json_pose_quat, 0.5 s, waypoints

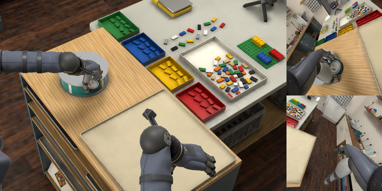R 596 5 1167, 0 0 -100, 100 0 0, 96, tips 15 -12 123, 21 106 124, 4 106 125, -13 107 122, -28 104 102. L 459 585 962, 0 1 -100, -73 -68 -1, 54, tips 15 -14 124, 22 -83 125, 4 -83 125, -12 -77 122, -28 -88 109. Camera 250 -602 2218, 22 63 -74, 95 -30 3
{"right": {"position": [0.596, 0.005, 1.167], "rotation": [0.000, -0.707, -0.707, 0.000], "gripper": 0.096, "thumb": [0.015, -0.012, 0.123], "index": [0.021, 0.106, 0.124], "middle": [0.004, 0.106, 0.125], "ring": [-0.013, 0.107, 0.122], "little": [-0.028, 0.104, 0.102]}, "left": {"position": [0.459, 0.585, 0.962], "rotation": [0.006, -0.917, 0.399, 0.003], "gripper": 0.054, "thumb": [0.015, -0.014, 0.124], "index": [0.022, -0.083, 0.125], "middle": [0.004, -0.083, 0.125], "ring": [-0.012, -0.077, 0.122], "little": [-0.028, -0.088, 0.109]}}

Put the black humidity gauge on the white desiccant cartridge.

{"right": {"position": [0.596, 0.004, 1.167]}, "left": {"position": [0.452, 0.687, 0.956], "rotation": [0.004, -0.894, 0.448, 0.003], "gripper": 0.040, "thumb": [0.016, -0.031, 0.122], "index": [0.021, -0.073, 0.125], "middle": [0.004, -0.077, 0.125], "little": [-0.028, -0.090, 0.109]}}
